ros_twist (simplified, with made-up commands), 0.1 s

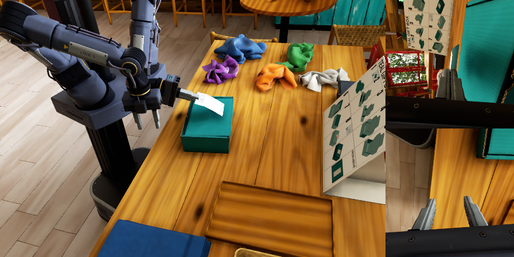R 447 -220 181, 2 2 -100, 83 56 3, 47. L 463 16 152, 85 43 -31, -28 -13 -95, 0. Base. Camera 1084 -761 808, -50 60 -63, 81 59 -9

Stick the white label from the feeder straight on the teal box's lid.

right_twist: {linear: {x: 0.000, y: 0.000, z: 0.000}, angular: {x: 0.00, y: 0.00, z: 0.00}}
right_gripper: {position: 0.047}
left_twist: {linear: {x: 0.016, y: -0.010, z: -0.073}, angular: {x: 0.00, y: 0.00, z: 0.00}}
left_gripper: {position: 0.000}
cmd_vel: {linear: {x: 0.000, y: 0.000}, angular: {z: 0.00}}
